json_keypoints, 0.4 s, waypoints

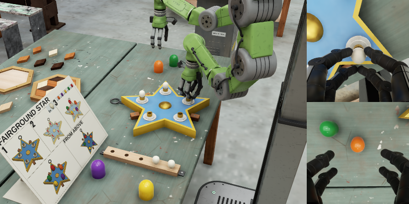R 559 -388 176, 0 0 -100, 0 100 0, 82, tips 18 -49 147, 18 49 147, -18 49 147, -18 -49 147. L 309 -89 85, 0 1 -100, -55 -83 0, 18, tips 21 18 146, 18 -17 146, -18 -7 145, -18 7 145. Base. Camera 30 1187 941, 28 -77 -57, -94 -34 0
{"right": {"points": [559.1, -388.2, 295.8, 558.9, -438.8, 175.7, 558.8, -337.2, 175.9], "thumb": [18.4, -49.0, 146.6], "index": [18.4, 48.6, 146.8], "middle": [-18.4, 48.6, 146.8], "ring": [-18.4, -48.7, 146.8]}, "left": {"points": [308.7, -90.0, 205.4, 298.0, -105.3, 85.3, 319.1, -73.4, 85.5], "thumb": [21.1, 17.5, 146.3], "index": [18.4, -16.8, 145.8], "middle": [-18.4, -7.3, 145.3], "ring": [-18.4, 6.9, 145.4]}, "base": [0.0, 0.0, 0.000]}

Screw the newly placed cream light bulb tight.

{"right": {"points": [559.1, -387.7, 295.9, 558.9, -438.6, 175.8, 558.9, -336.6, 175.9], "thumb": [18.4, -49.2, 146.6], "index": [18.4, 49.9, 146.8], "middle": [-18.4, 49.9, 146.8], "ring": [-18.4, -50.0, 146.8]}, "left": {"points": [307.8, -89.7, 204.6, 290.8, -113.8, 84.6, 323.1, -64.0, 84.7], "thumb": [18.8, 31.9, 146.4], "index": [18.4, -31.1, 145.9], "middle": [-18.4, -25.2, 146.3], "ring": [-18.4, 25.8, 146.3]}, "base": [0.1, 0.1, 0.001]}
